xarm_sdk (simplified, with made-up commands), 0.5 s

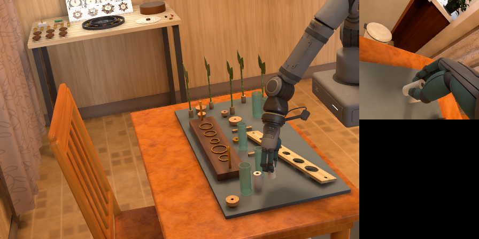R 431 294 86, 0 0 -100, 61 79 0, 13, tips 14 27 104, 18 51 105, 4 53 105. Base. Camera 752 1483 845, -6 -90 -43, -99 12 -11
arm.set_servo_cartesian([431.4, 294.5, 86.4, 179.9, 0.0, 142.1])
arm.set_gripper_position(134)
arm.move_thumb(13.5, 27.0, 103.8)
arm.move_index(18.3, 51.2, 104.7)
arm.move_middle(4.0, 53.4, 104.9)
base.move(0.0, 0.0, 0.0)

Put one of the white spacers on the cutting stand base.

arm.set_servo_cartesian([437.1, 287.3, 150.9, 179.8, 0.4, 138.6])
arm.set_gripper_position(0)
arm.move_thumb(15.1, 43.9, 97.6)
arm.move_index(17.3, 40.7, 100.8)
arm.move_middle(3.6, 47.0, 102.6)
base.move(0.2, 0.1, 0.0)
